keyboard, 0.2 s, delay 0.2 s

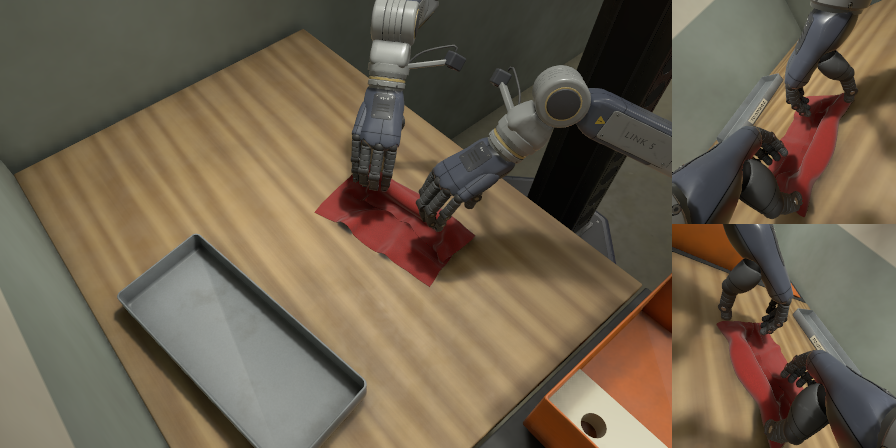R 52 696 615, -5 100 -6, -20 -7 -98, 62, tips 15 8 124, 21 85 125, 4 85 125, -13 85 122, -28 90 109. L 150 686 521, -4 100 -4, 97 5 25, 53, tips 15 -13 125, 21 -81 125, 4 -81 125, -12 -81 121, -27 -84 109. Base. Camera 1574, -4 81 58, 100 5 0

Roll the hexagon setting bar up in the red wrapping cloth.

R> f9 x8 thumb -1 0 0 middle 0 -3 0 ring 0 1 0 L> a4 f10 w3 x1
